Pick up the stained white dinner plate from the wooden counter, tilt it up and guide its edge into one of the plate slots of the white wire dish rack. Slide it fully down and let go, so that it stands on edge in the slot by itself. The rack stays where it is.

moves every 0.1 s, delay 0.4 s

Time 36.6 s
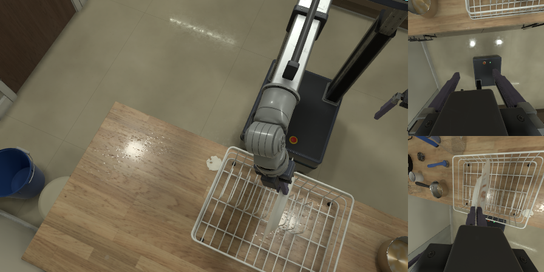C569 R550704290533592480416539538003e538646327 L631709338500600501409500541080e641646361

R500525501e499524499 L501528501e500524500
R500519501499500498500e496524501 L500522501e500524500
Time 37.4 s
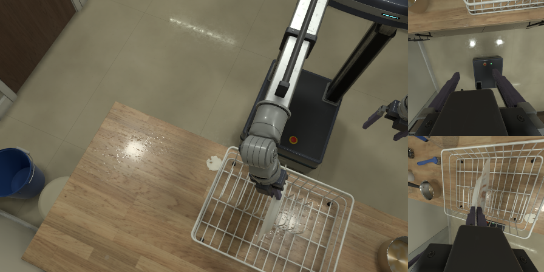C569 R549721290533592481416538539003e538663326 L631726339500600501409500541080e641663361

R507501498501500503500
R512504495502499507500
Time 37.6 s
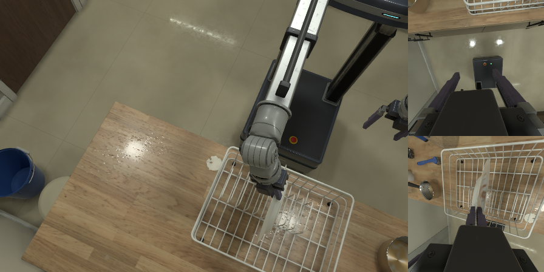C569 R549721290533593481416538539003e538663326 L631726339500600501409500541080e641663361

R516506493503499510500
R515504493504499509500
R514502495503499508500
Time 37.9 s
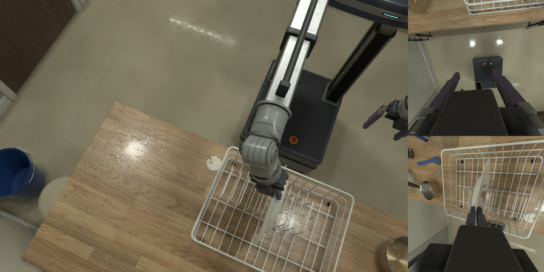C569 R549721290533593481416538539003e538663326 L631726339500600501409500541080e641663361

R511502497503499506525
R507500499501500503500
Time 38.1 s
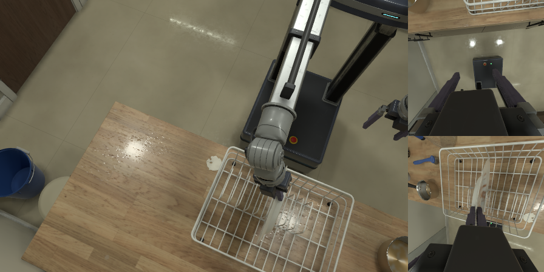C569 R551722290528594482414533539003e543663324 L631726339500600501409500541080e641663361

R503499500
hold
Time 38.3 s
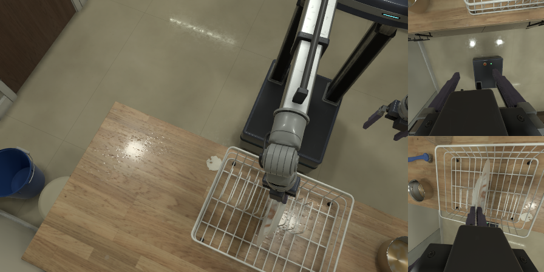C569 R554724288520597486411524539003e549663321 L631726339500600501409500541080e641663361

hold
hold
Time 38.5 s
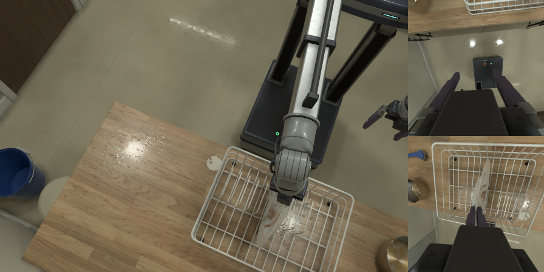C569 R556725287515598488410518539003e554663319 L631726338500600501409500541080e641663361

R499499500500500500500
hold
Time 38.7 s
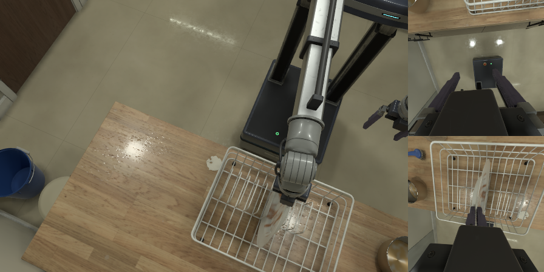C569 R557725287514598489410517540005e555663318 L631726339500600501409500541080e641663361

R500499501499500500540
R500498501496499502540
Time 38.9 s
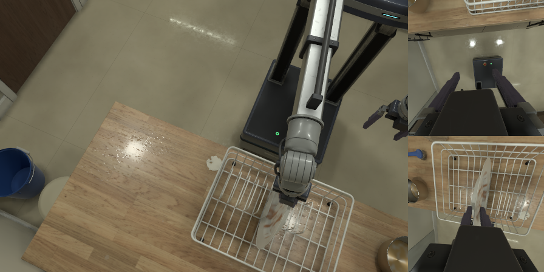C569 R557724287514598488410518539023e555663319 L631726339500600501409500541080e641663361

R500497501491499504540
R501494503486499506540
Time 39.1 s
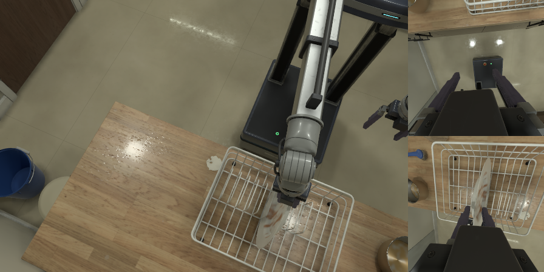C569 R557725287515598488410518539028e554663319 L631726339500600501409500541080e641663361

R503491505482499507540
R504487508481499508540
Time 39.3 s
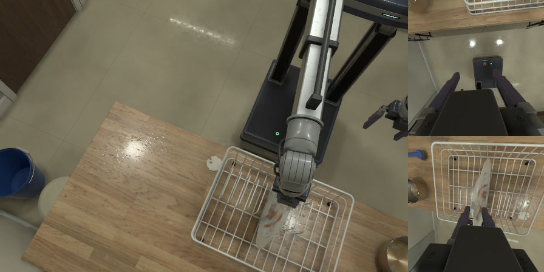C569 R557725287515598488410518539028e554663319 L631726339500600501409500541080e641663361

R505484510480498509500
R505481513480498509500
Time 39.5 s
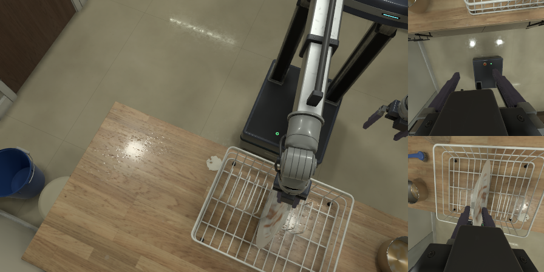C569 R557724287512598483409518538031e556663322 L631726339500600501409500541080e641663361

R507479515480499509500
R508476518480499508500
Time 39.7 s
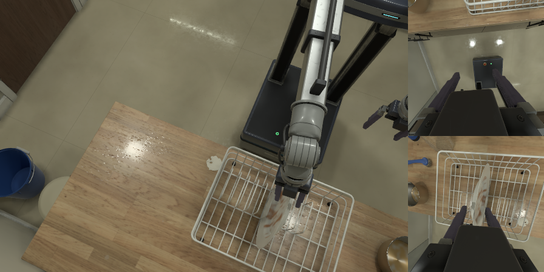C569 R557723288508596472408518535049e559663329 L631726339500600501409500541080e641663361

R510473520480499508500
R512471522480498509500
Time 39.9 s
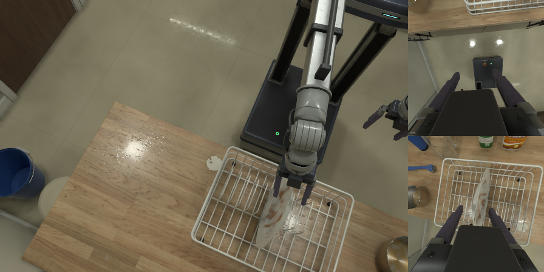C569 R558720289503592460407517532067e563663339 L631726339500600501409500541080e641663361

R514469522481498509500
R514471520483499507500 L500499500
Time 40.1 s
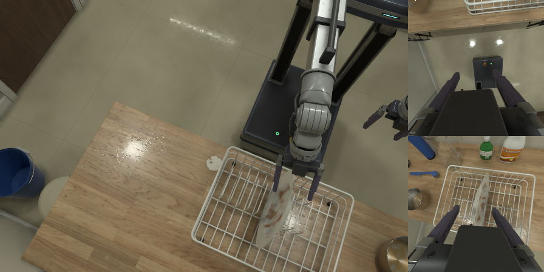C569 R559717292498586449405515529080e567663349 L631726339500600501409500541080e641663361

R511476517487499505500
R507485511492499503500
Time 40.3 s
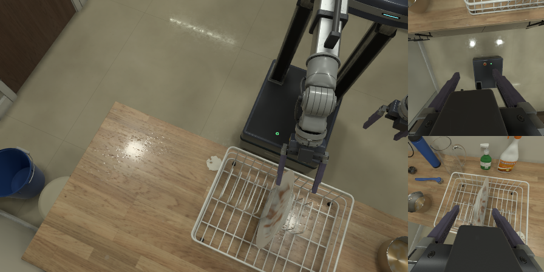C569 R561712296494578438404514526080e571663359 L631726339500600501409500541080e641663361

hold
hold
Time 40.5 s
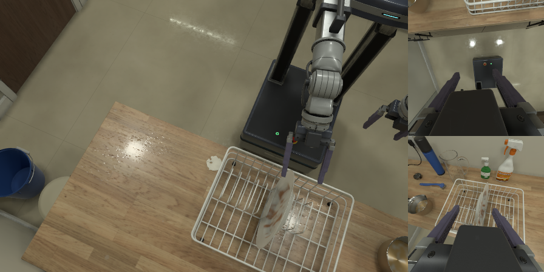C569 R564706300490569428403510523080e575663370 L631726339500600501409500541080e641663361

hold
hold
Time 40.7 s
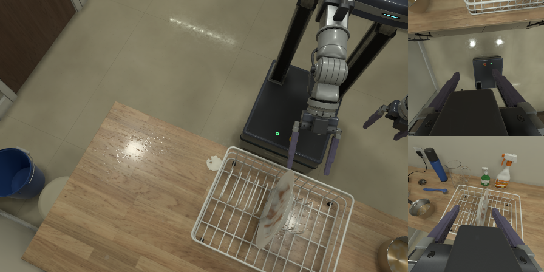C569 R566701304488561422403509522080e578663377 L631726339500600501409500541080e641663361

hold
hold
